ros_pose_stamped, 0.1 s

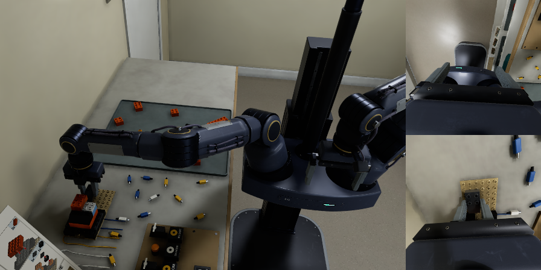R 263 -729 49, 0 0 -100, -1 100 0, 31. L 308 -21 264, 0 0 -100, 0 -100 0, 110. Base. Camera 945 -304 906, -77 -7 -64, -12 99 4
right_pose: {position: {x: 0.2634, y: -0.7291, z: 0.0488}, orientation: {x: -0.006, y: 1.000, z: 0.000, w: 0.001}}
right_gripper: {position: 0.0306}
left_pose: {position: {x: 0.3084, y: -0.0208, z: 0.2640}, orientation: {x: -1.000, y: 0.000, z: 0.001, w: 0.001}}
left_gripper: {position: 0.1100}
base: {forward: 0.0000, left: 0.0000, turn_left: 0.000}

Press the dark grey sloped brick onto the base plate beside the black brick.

right_pose: {position: {x: 0.2632, y: -0.7291, z: 0.0426}, orientation: {x: -0.005, y: 1.000, z: 0.000, w: 0.002}}
right_gripper: {position: 0.0001}
left_pose: {position: {x: 0.3084, y: -0.0208, z: 0.2640}, orientation: {x: -1.000, y: 0.000, z: 0.000, w: 0.000}}
base: {forward: -0.0002, left: 0.0000, turn_left: 0.001}
